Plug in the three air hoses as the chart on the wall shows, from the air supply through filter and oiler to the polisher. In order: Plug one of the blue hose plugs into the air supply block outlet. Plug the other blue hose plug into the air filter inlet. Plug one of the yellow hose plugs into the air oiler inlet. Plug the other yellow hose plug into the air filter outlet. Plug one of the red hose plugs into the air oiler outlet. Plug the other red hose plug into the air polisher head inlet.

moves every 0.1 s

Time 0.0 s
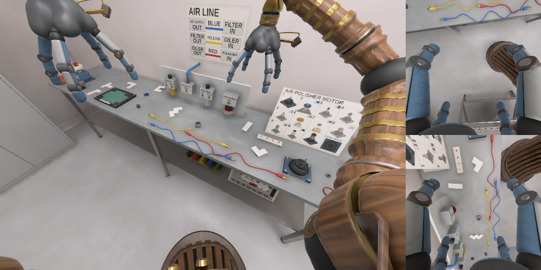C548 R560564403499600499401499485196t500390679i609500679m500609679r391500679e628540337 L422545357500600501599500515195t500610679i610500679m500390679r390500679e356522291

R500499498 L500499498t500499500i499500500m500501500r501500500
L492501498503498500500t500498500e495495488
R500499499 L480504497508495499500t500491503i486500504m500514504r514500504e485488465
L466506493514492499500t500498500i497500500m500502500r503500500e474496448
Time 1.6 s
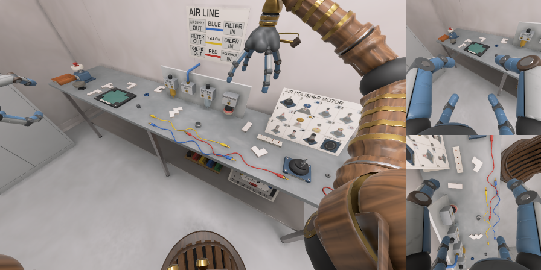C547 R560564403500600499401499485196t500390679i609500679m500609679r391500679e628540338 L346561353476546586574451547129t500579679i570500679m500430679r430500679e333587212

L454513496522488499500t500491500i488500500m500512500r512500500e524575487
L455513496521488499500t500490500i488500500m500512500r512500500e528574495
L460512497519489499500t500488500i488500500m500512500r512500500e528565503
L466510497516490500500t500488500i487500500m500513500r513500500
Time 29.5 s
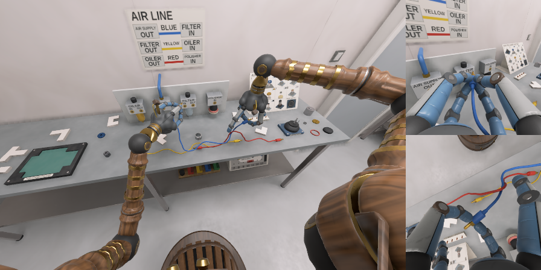C547 R561617390499600500450499587011t500484661i620500675m501514660r374500673e644547324 L468606402535506593567429479011t500513678i516500679m500483678r485500678e424674265

R450468515500494500500 L460516502497472501500
R447473514500494500500 L460520505497473501500
R446476514501494500500e458490533 L462525508498474501500
R446480513501494500500e456491531 L468530512498478501500
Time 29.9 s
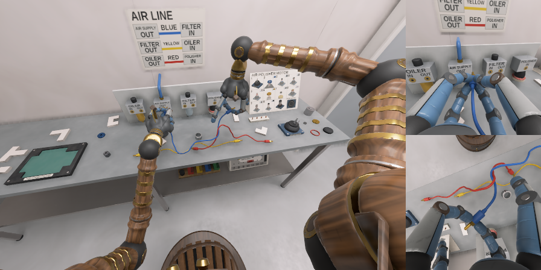C547 R538606397500600500442500582011t500485661i616500677m501515661r374500673e627541339 L451616406498510599571430508011t500513678i516500679m500483678r485500678e432676259

R448482511500494500500e456493528 L475531514499483501500
R454486509500495501500e460495523 L482530516500489501500
R462489507501496501500e467497517 L490527516500495500500
R472492505501497501500e475501513 L495521512500498500500
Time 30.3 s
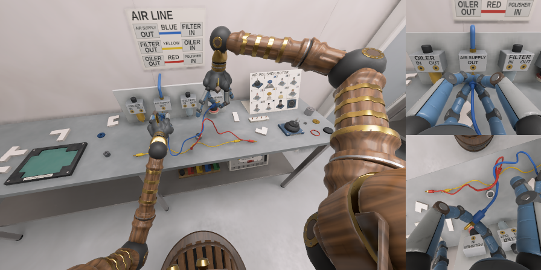C548 R519600402499600500436500577011t500485661i616500677m501515661r374500673e610537349 L444629413485511598569430518011t500513678i516500679m500483678r485500678e434676257

R481495503501498500500e482501509 L497514508
R490497500e490500505 L499507504
hold
R500499498500500501500
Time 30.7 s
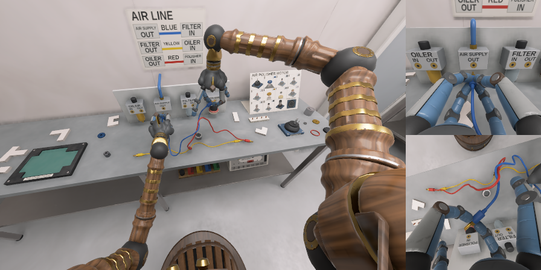C548 R516600403500600500435500576011t500485661i616500677m501515661r374500673e606537351 L443632415484511598569431519011t500513678i516500679m500483678r485500678e434676257

hold
hold
hold
hold
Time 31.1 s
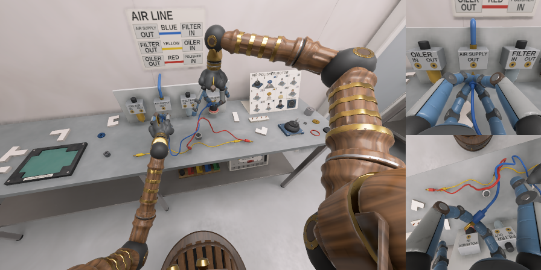C548 R516600403499600500435499576011t500485661i616500677m501515661r374500673e606538351 L443632415484511598569431519011t500513678i516500679m500483678r485500678e434676257

hold
L500499500
L499499508499499500500
L498499517498499499500
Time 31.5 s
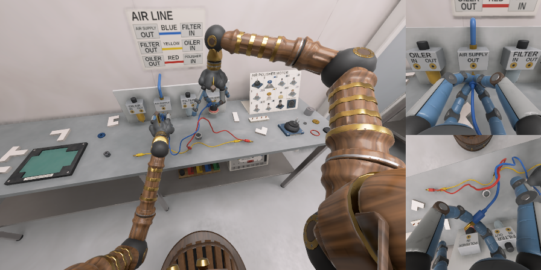C547 R516600403499600500435499576011t500485661i616500677m501515661r374500673e606538351 L443632418484512598569431520011t500513678i516500679m500483678r485500678e433676260

L497499521498499499500
L496499519
L497498514499499500500
L498498510
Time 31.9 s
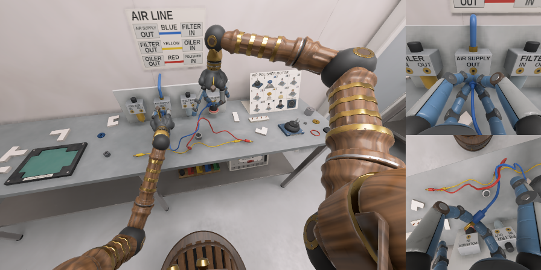C548 R516600403499600500435499576011t500485661i616500677m501515661r374500673e606538351 L442632426482514597569431522011t500513678i516500679m500483678r485500678e429673269

L499499505
hold
R499499500
hold
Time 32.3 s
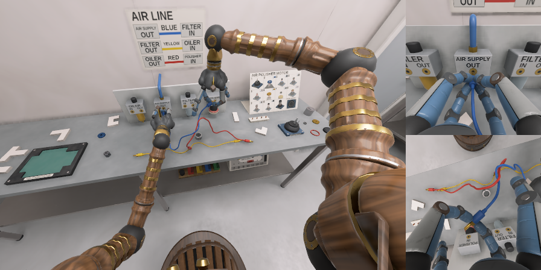C547 R516600403499600500435499576011t500485661i616500677m501515661r374500673e606538351 L442632427482514597569431523011t500513678i516500679m500483678r485500678e429672270

hold
L499500502
L499501503
L499501504
L498501506
